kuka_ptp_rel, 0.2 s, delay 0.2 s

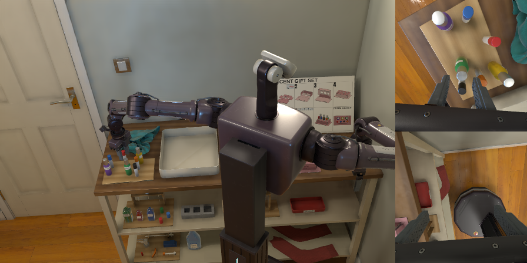R joints 81 67 -97 123 -79 -12 20, 358 -255 146, 0 0 -100, -81 -58 -1, 110. L joints 71 129 -113 72 -56 22 -46, -35 726 140, 0 0 -100, 99 11 0, 38. Torso joints 809. Base. Camera -945 -507 1440, 60 50 -63, 58 -81 -9

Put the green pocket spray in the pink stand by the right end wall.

R: PTP_REL {A1 0.02, A2 -0.15, A3 0.01, A4 -0.01, A5 -0.07, A6 0.00, A7 0.14}
L: PTP_REL {A1 0.10, A2 -0.34, A3 -0.24, A4 -0.47, A5 0.07, A6 0.20, A7 -0.06}
